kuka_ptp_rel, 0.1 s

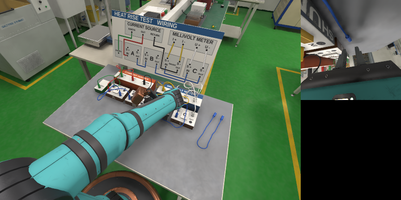R joints 23 -8 127 46 81 -122, 514 -20 855, 10 73 -67, -99 13 0, 26. Camera 67 -167 1484, 64 13 -76, 21 -98 2

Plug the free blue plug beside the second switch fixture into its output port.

; hold
